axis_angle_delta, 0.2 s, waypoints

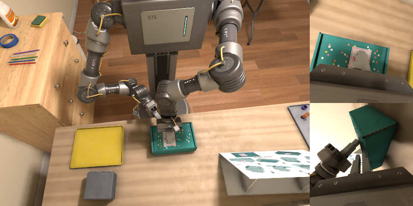R 433 -50 924, 84 51 -18, -21 0 -98, 7. L 525 -26 920, 51 0 -86, 0 -100 0, 0. Base. Camera 793 -97 1775, -49 2 -87, 9 100 -3

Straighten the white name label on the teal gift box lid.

right position: -2.0 -0.2 -0.1; rotation: -0.58 -0.80 0.16 0.2; gripper: 0.0
left position: 0.2 0.0 0.1; rotation: 0.11 0.99 -0.01 0.7; gripper: 2.2
base: 0.0 0.0 0.0
